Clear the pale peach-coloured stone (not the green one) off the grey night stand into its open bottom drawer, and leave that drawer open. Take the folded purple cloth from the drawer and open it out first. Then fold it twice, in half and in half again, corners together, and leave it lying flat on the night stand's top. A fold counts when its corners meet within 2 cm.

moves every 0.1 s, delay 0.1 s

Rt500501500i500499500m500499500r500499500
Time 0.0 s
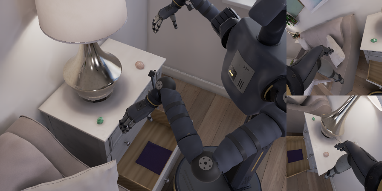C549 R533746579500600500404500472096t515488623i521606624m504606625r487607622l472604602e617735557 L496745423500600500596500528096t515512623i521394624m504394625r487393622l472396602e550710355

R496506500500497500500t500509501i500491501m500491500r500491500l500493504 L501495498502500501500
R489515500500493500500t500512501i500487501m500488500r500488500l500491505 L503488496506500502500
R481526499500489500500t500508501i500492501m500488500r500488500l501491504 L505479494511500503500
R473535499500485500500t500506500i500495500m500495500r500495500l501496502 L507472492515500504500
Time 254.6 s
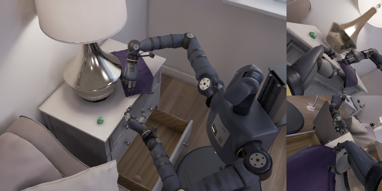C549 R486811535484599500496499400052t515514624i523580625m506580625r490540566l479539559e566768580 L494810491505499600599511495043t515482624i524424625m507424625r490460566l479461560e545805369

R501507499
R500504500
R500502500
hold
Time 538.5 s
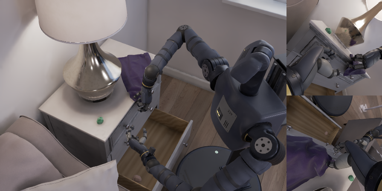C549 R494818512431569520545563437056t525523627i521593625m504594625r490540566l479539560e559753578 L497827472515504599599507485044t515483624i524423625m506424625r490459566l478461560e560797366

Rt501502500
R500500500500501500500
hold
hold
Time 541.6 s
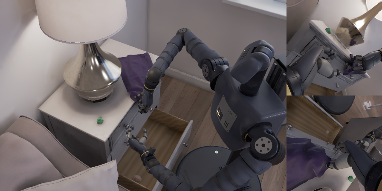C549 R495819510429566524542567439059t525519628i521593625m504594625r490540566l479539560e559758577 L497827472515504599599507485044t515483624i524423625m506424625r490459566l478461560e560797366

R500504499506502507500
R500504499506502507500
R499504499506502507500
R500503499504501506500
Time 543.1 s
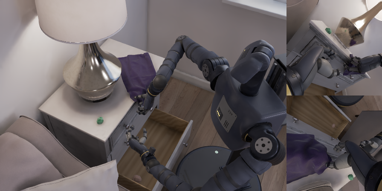C549 R495820511421551533529580447059t525520628i521593625m504594625r490540566l479539560e559768574 L497827472515504599599507485044t515483624i524423625m506424625r490459566l478461560e560797366

Ri502498501m498498501
Ri502498501m499498501
Ri501498501m500498501
Ri501497501m500498501
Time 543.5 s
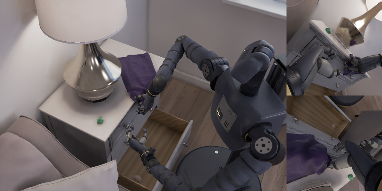C549 R495820511421551533529580448054t525520628i523588627m503589626r490540566l479539560e559768574 L497827472515504599599507485044t515483624i524423625m506424625r490459566l478461560e560797366

Ri500496500m500498501
Ri500495500m500497501
Ri499495501m500497501
Ri500497501m500496501
Ri500496500m500496500
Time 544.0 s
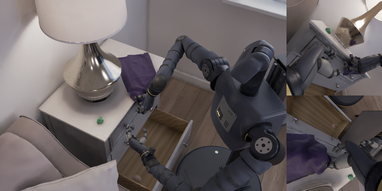C549 R495820511421551533529580447049t525520628i523582627m503585628r490540566l479539560e559768574 L497827472515504599599507485044t515483624i524423625m506424625r490459566l478461560e560797366

Ri500494500m500495500
Ri499494500m500495500
Ri499495500m500496500
Ri499495500m500496500
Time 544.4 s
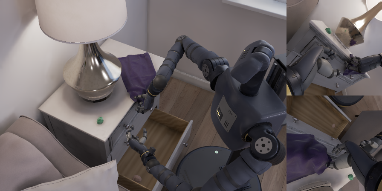C549 R495820511421551533529580447043t525520628i523576628m503580628r490540566l479539560e559768574 L497827472515504599599507485044t515483624i524423625m506424625r490459566l478461560e560797366

Ri500495500m500495500
Ri500495500
Ri500494499m500495499
Ri499494499m501495499
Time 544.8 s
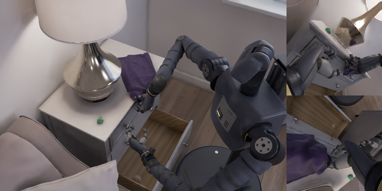C549 R495820511421551533529580447037t525520628i522570628m503574628r490540566l479539560e559768574 L497827472515504599599507485044t515483624i524423625m506424625r490459566l478461560e560797366

Ri499494499
Ri499499500m501495499
Ri500494499m500495499
Rm500495499
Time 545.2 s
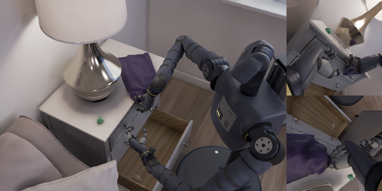C549 R495820511421551533529580447031t525520628i521563627m504569627r490540566l479539560e559768574 L497827472515504599599507485044t515483624i524423625m506424625r490459566l478461560e560797366

Ri500494499m500496499
Ri500495498m500496499
Ri500495498m500496499
Ri500495498m500496499
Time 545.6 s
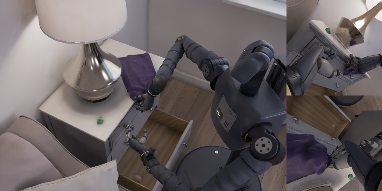C549 R495820511421551533529580447025t525520628i521556626m504563625r490540566l479539560e559768574 L497827472515504599599507485044t515483624i524423625m506424625r490459566l478461560e560797366

Ri500495498m500496499
Rm500496499
Rm500496499
Rm500496499
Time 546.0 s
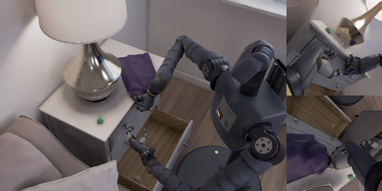C549 R495820511421551533529580447019t525520628i521550623m504558624r490540566l479539560e559768574 L497827472515504599599507485044t515483624i524423625m506424625r490459566l478461560e560797366

Rm500496499
Rm500496499
Rt501511499m500496499
Rt498513498
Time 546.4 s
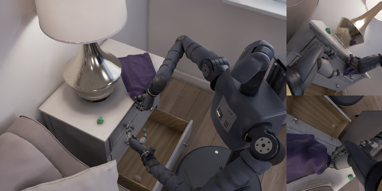C549 R495820511421551533529580447016t525520628i521550623m504553623r490540566l479539560e559768574 L497827472515504599599507485044t515483624i524423625m506424625r490459566l478461560e560797366

Rt496514498
Rt497514498
Rt499513498
Rt500513498
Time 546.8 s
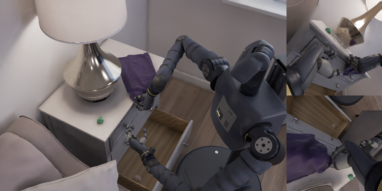C549 R494820511421551533529580448012t521523627i521550623m504550622r490540566l479539560e559768574 L497827472515504599599507485044t515483624i524423625m506424625r490459566l478461560e560797366

hold
Rt501513498
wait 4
R500502500
hold
R499501501t502513497
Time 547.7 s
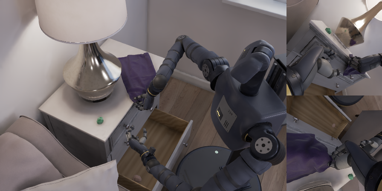C549 R494820511420551533529580448010t519525627i521550623m504550622r490540566l479539560e559768575 L497827472515504599599507485044t515483624i524423625m506424625r490459566l478461560e560797366

R499500501
R500500501t502513497
R500500500t502513497
R500500500t503513497
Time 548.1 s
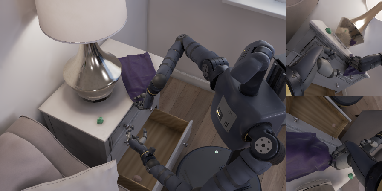C549 R494819511421551533529580448005t519530626i521550623m504550622r490540566l479539560e559767575 L497827472515504599599507485044t515483624i524423625m506424625r490459566l478461560e560797366

R500500501
Rt503513496
Rm501500499
Rm501501499
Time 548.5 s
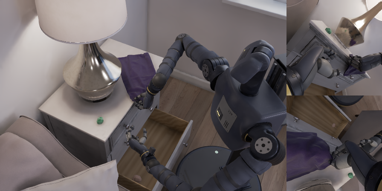C549 R494818512420551533529580447002t520534625i521550623m504550622r490540566l479539560e559766575 L497827472515504599599507485044t515483624i524423625m506424625r490459566l478461560e560797366

hold
hold
Rm499500501
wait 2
Rm500499500
Rt495503499i502503502m502502503
Ri502502502m502501503
R500501501i502500502
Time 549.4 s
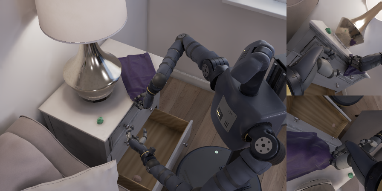C549 R494818512421551533529580447003t517534625i522552624m505551624r490540566l479539560e559766575 L497827472515504599599507485044t515483624i524423625m506424625r490459566l478461560e560797366

R500500502i501497501m501503501
Rt500502500i500495500
R499499502t501502500i500496499m500499500
R500499502t502510497i499496498m500495498r500500498l500500499
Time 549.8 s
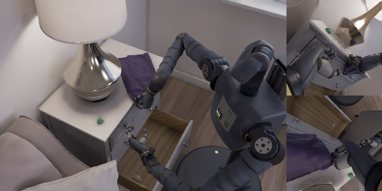C549 R494818512421551533530580447003t514535625i524550626m506554625r490540566l479539560e559765576 L497827472515504599599507485044t515483624i524423625m506424625r490459566l478461560e560797366

Rt501510497l500500498
Rr500500497
Rl500501498
hold
hold
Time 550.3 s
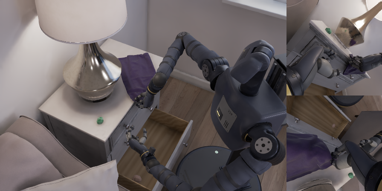C549 R494818512421551533530580447000t514537624i524550625m507553625r490540563l478540557e559763576 L497827472515504599599507485044t515483624i524423625m506424625r490459566l478461560e560797366

R500500500
L500500500
R501499499m499496499
R501498499
R501497499
R501496500t501509497i499496499m500496498r500501499
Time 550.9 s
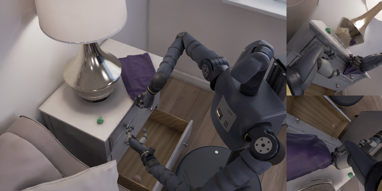C549 R495817512421551533530580447000t515537624i524550625m506552625r490540563l478540557e559763576 L497827472515504599599507485044t515483624i524423625m506424625r490459566l478461560e560797366

R500494500t501511497m500495498l501500499
R500491500i498495498m500495497
R499490501t502512496m499494497r500500499
R498490502t502514495i498493497l500500499
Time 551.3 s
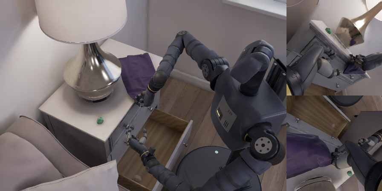C549 R495814512421551533529580447000t515538624i524550625m507551625r490541562l479540556e559762576 L497827472515504599599507485044t515483624i524423625m506424625r490459566l478461560e560797366

R497490503t502515495m499493497r499500499
R498492502t502516495i497492497r499501499l500500499
R499496501t502516494i497491497m500493496r500501499
Rt502518493i497490496m500492495r500501499l500500499
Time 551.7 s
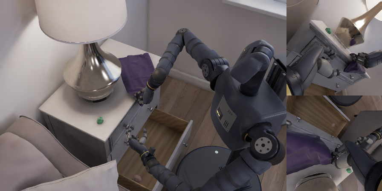C549 R494810513421551533530580447000t515539624i524551626m506551625r490541561l479540555e558758577 L497827472515504599599507485044t515483624i524423625m506424625r490459566l478461560e560797366

Rt502519492i497489495m499491495r500500499
Rt502520492i496489495m499490495r500500499
Rt502521491i496488495r500500499l500501499
Rt502522491
